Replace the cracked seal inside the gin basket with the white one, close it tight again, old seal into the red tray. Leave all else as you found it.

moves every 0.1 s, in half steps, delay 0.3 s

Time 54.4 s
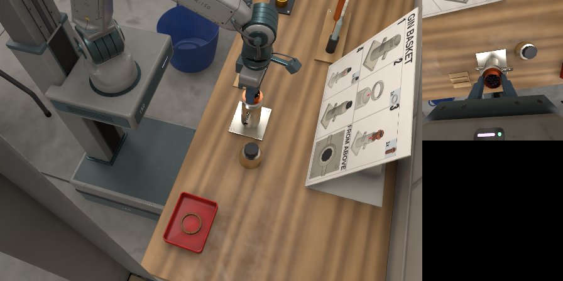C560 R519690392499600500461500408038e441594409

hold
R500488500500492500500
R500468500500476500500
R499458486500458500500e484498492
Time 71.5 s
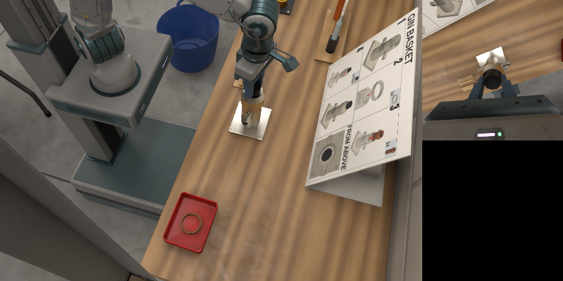C560 R519684392500600500434500425037e439593413

R500498500500614500500
R500498500500612500500e502500506
R500498500500612500500
R500498500500612500500
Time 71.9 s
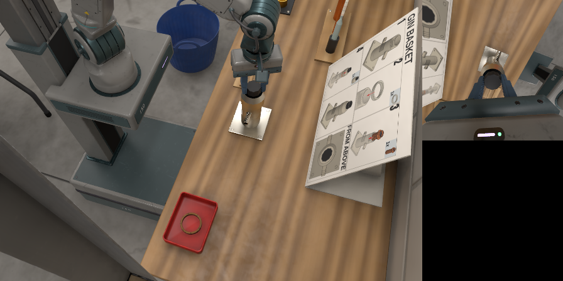C560 R519684392500600500400500500037e441592417

R500498500500612500500
R500498500500612500500
R500498500500610500500
R500498500500594500500
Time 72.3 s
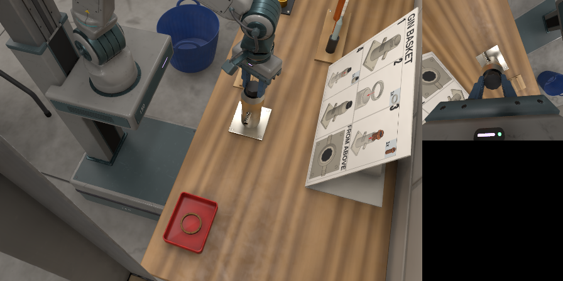C560 R518684392500600500434500575037e442592418

R500498500500570500500
R500498500500540500500
hold
hold
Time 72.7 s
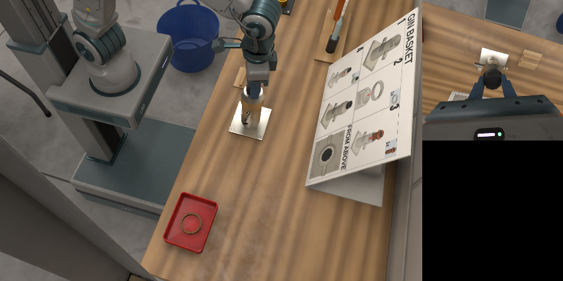C560 R518685392500600500506500600037e443592421

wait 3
R500496500
hold
hold
R500496500500500500514
R500496500500500500511
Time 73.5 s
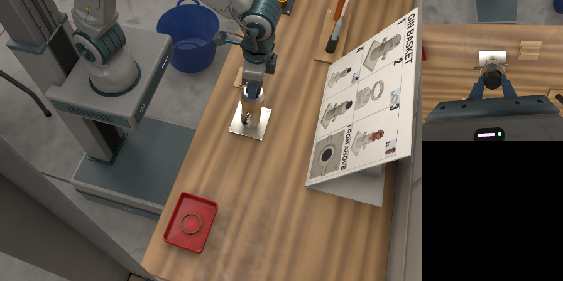C560 R518685392500600500524500597037e443592422

hold
hold
R498502501500486500500
R498500501500460500500
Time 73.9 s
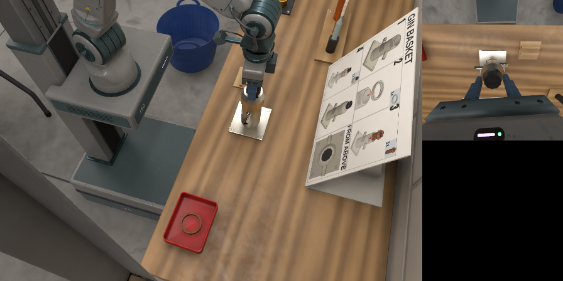C560 R518684392500600500524500597048e443592422

R500500500500430500500
R500500500500404500500
R500500500500390500500
R500500500500386500500
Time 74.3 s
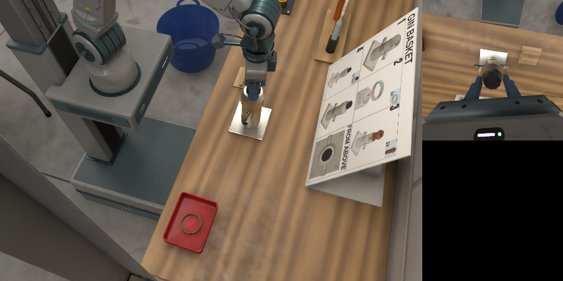C560 R518684392500600500503500600048e443592422

R499500498500384500500
R499500498500384500500
R500500500500384500500
R500500500500384500500
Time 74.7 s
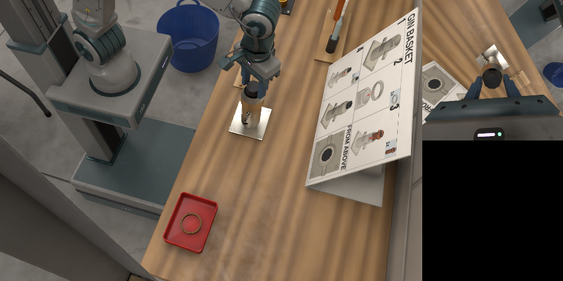C560 R518684392500600500429500571048e442592420

R500500500501384502500
R500500500501384502500
R500500500500384500500e493502480
R500500500500384500500
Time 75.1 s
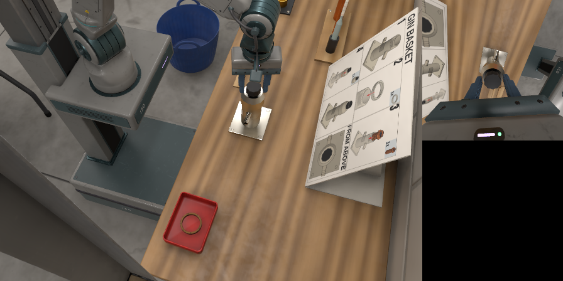C560 R519684392500600500400500491048e441592418

R499500498500386500500
R500500500500386500500
R498500501500384500500
R500500500500384500500
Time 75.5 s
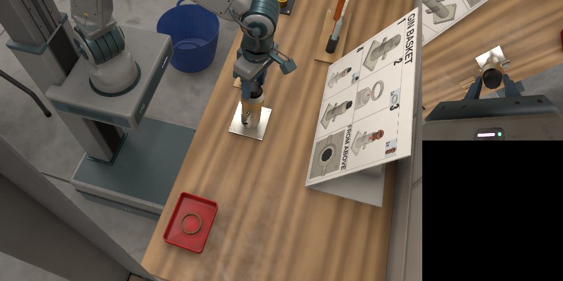C560 R519684392500600500443500418048e440592414

R500500500500384500500e492506473
R500500500500384500500
R500500500500384500500
R501500502500384500500
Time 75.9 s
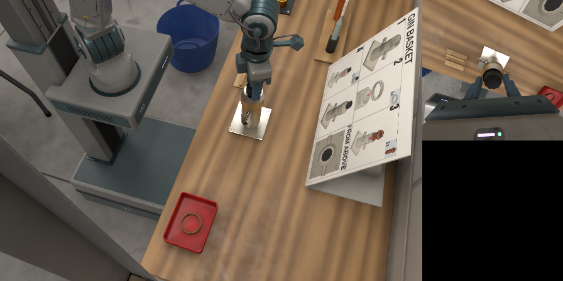C560 R519684393500600500525500403048e439593411

R500500500500386500500
R499500498500386500500e491514462
R500500500500384500500
R500500500500384500500
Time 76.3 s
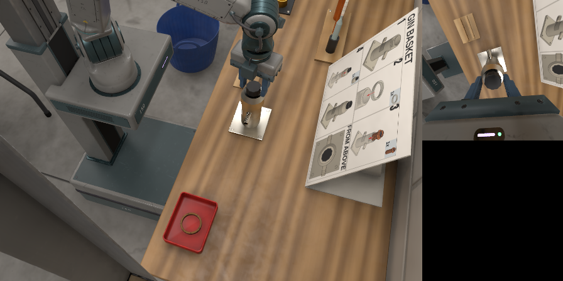C560 R518684393500600500590500457048e437595405

R500500500500384500500
R500500500500384500500
R500500500500394500500e493528448
R500500500500412500500
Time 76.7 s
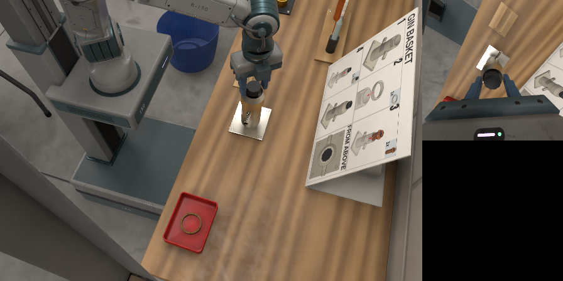C560 R518684393500600500591500542048e435598397

R500500500500434500500
R500500500500454500500
R500500500500474500460
R500500500500490500460
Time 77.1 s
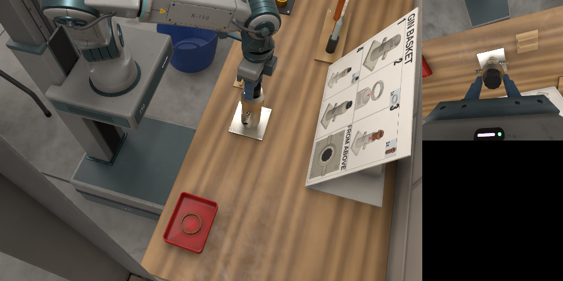C560 R518684392500600500540500592048e433603387

R500500500500498500460
R498500501500502500490
R498500501500516500490
R498500501500540500490
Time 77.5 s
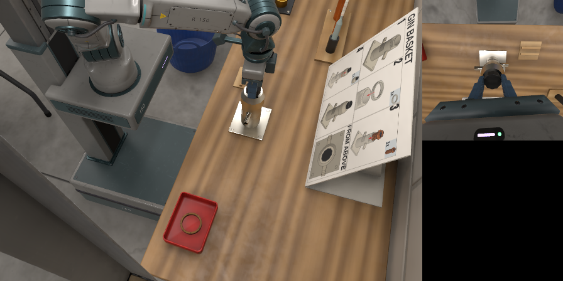C560 R518684392500600500523500597037e433605384

R500500500500568500500
R500500500500596500500
R500500500500612500500
R498502501500616500500
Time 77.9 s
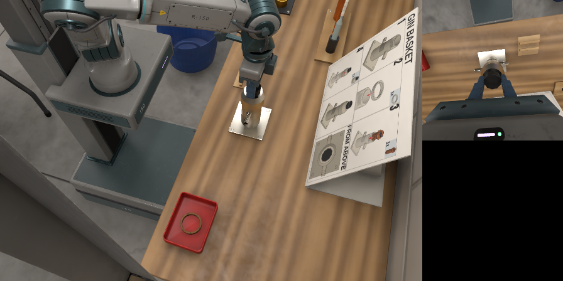C560 R518684392500600500542500591037e433604386

R498502501500614500500
R500502500500614500500
R500502500498616501500e508488534
R500500500498616501500
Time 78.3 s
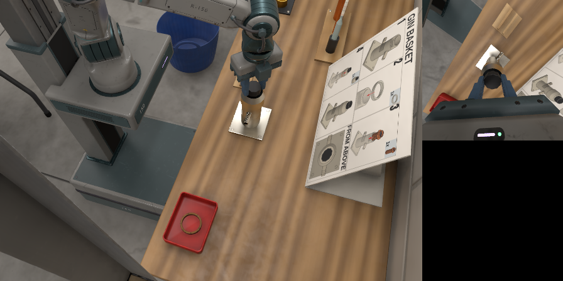C560 R518684393500600500595500530037e435598396

R498500501500616500500
R498500501500616500500
R498500501500614500500
R498500501500614500500
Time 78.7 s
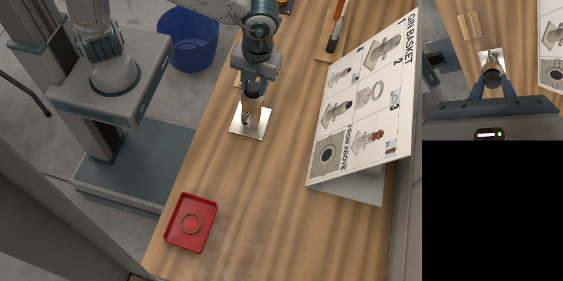C560 R519684393500600500584500447037e437595404

R498500501500616500500
R498500501501616502500
R498500501501614502500e506498511
R498500501501614502500
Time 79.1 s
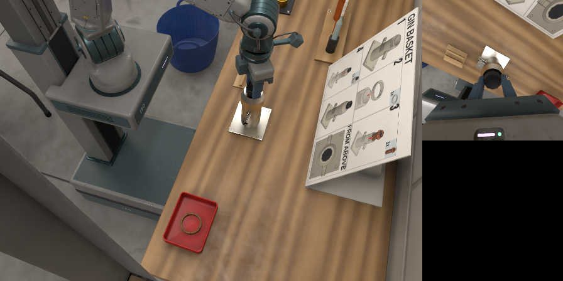C560 R519684393500600500514500401037e438593411

R498500501500616500500
R498500501500616500500
R498500501500614500500
R498500501500614500500
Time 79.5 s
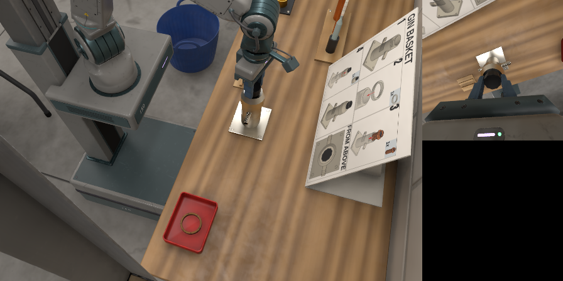C560 R519684392500600500433500425037e440592414

R498500501500616500500
R498500501500616500500
R500500500500616500500e504500505
R500500500500616500500
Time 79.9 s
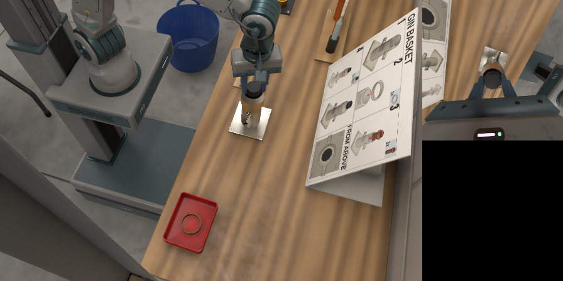C560 R519684392500600500400500502037e441592418

R500500500500616500500
R500500500500614500500
R500500500500606500500
R500500500500590500500
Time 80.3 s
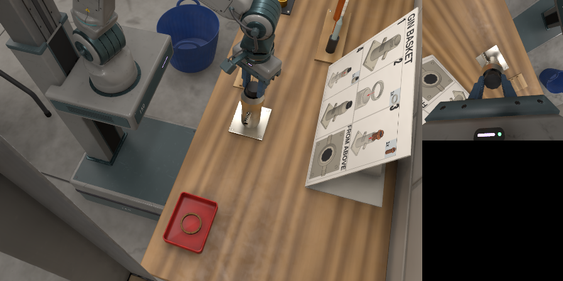C560 R518684392500600500438500578037e442592420

R500500500500568500500
R500500500500548500500
R500500500500536500500e506500515
R500500500500530500500e515500536
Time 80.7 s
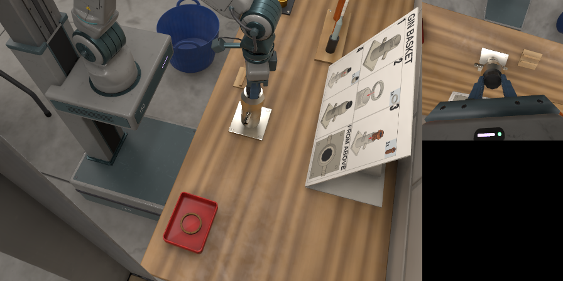C560 R518685392500600500506500600037e443592422

R500500500500526500500e520500547
R500500500500518500500
hold
hold
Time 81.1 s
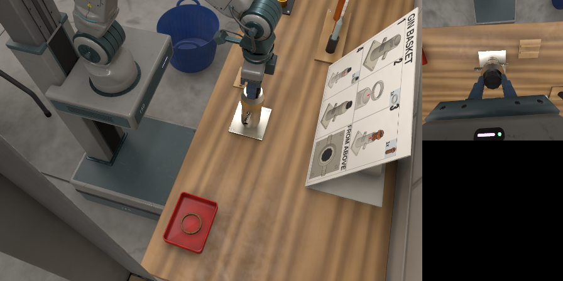C560 R518685392500600500531500595037e445592426

hold
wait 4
R500502500500500500514
R500502500500500500512
hold
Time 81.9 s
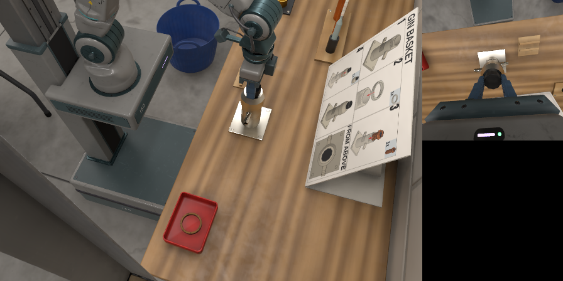C560 R518685392500600500536500593037e447592430

hold
R498498501500490500500
R500498500500466500500
R499500498500438500500
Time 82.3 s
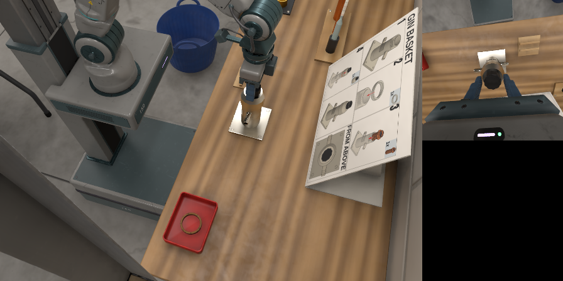C560 R518685392500600500536500593049e447592430

R500500500500414500500
R500500500500418500500
R500500500500456500500
R500500500500488500500
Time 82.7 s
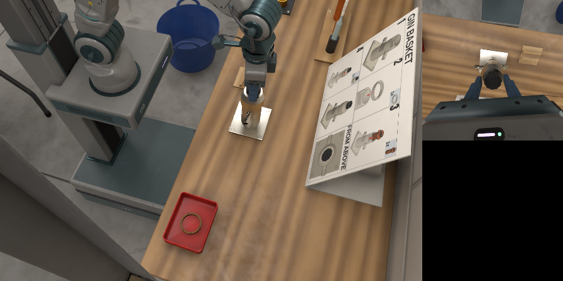C560 R518685392500600500503500600049e446592429

hold
R500500500500500500460
R500500500500500500460
R500500500500500500464
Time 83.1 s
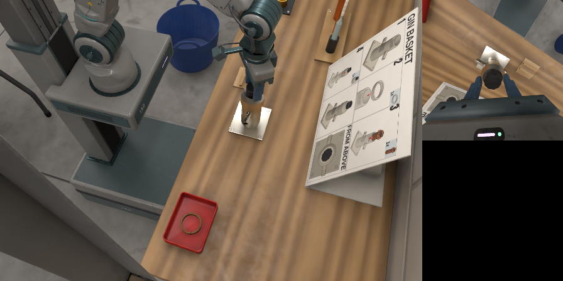C560 R518685392500600500474500597049e446592428

hold
R500500500500506500500
R500500500500514500500
R500500500500522500500
R498500501500526500500
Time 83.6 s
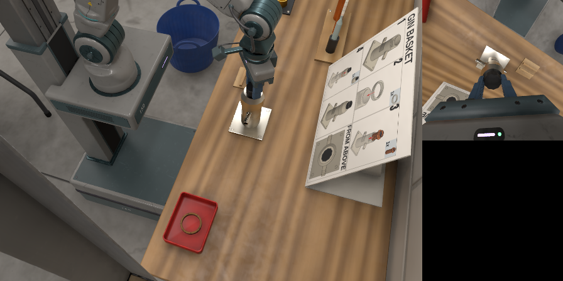C560 R518685392500600500474500597036e446592428

R498500501500528500500
R498500501500526500500
R500500500500522500500
hold
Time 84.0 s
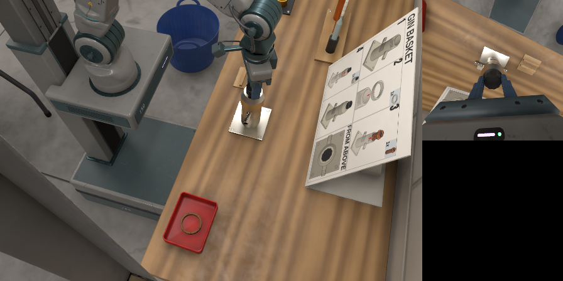C560 R518685392500600500487500599037e446592429

hold
R500500500500508500500
R500500500500512500500
R500500500500514500500
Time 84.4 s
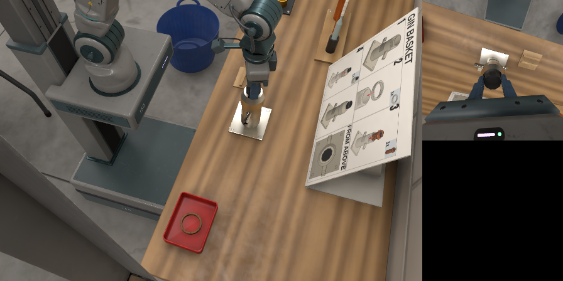C560 R518685392500600500499500600037e446592429

R500500500500514500500
hold
hold
R500500500500502500520
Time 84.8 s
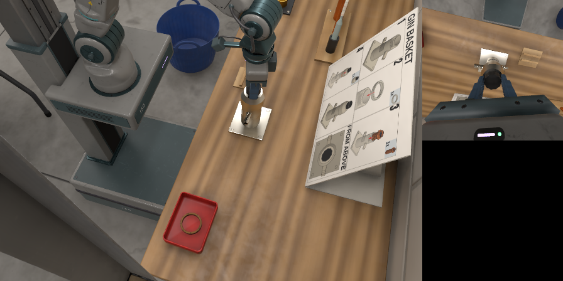C560 R518685392500600500506500600037e447592429

hold
hold
hold
R500496500
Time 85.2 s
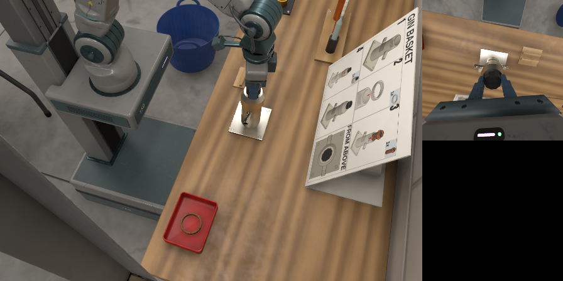C560 R518685392500600500508500600050e447592429

R500482500
R500464500
R500440500
R500424500500500500524
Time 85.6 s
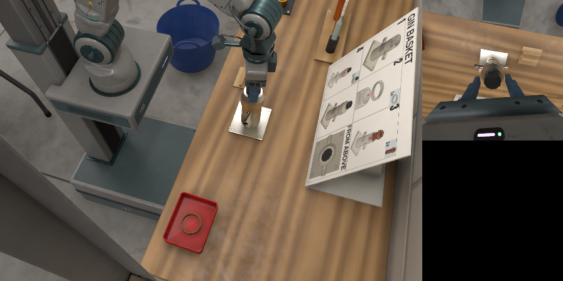C560 R518684392499600500509500600056e447592429

R500432500
R500452500500500500500
R500474500
hold
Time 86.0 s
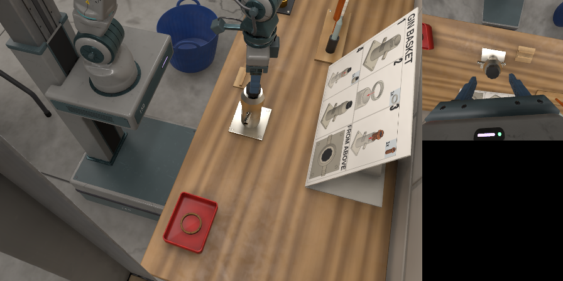C560 R518671392500600500509500600081e443590430

hold
hold
hold
hold
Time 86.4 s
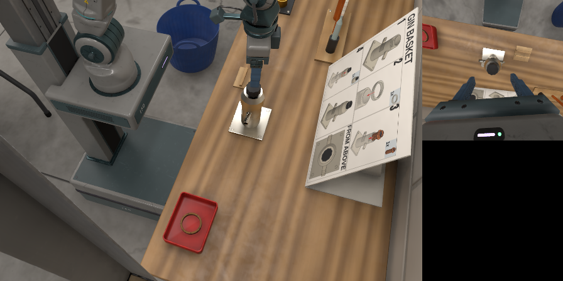C560 R518666392500600500509500600080e441590431

hold
hold
hold
hold
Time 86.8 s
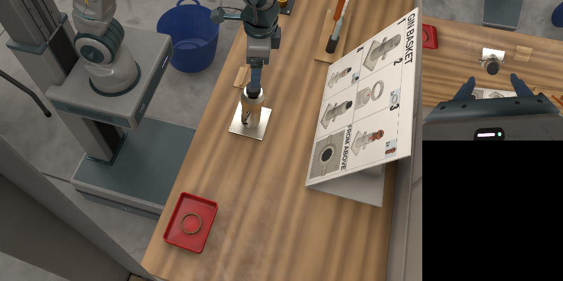C560 R518666392500600500509500600080e441590431

hold
hold
hold
hold
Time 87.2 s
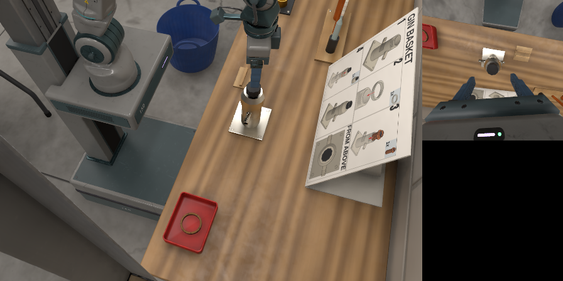C560 R518666392500600500509500600080e441590431

done
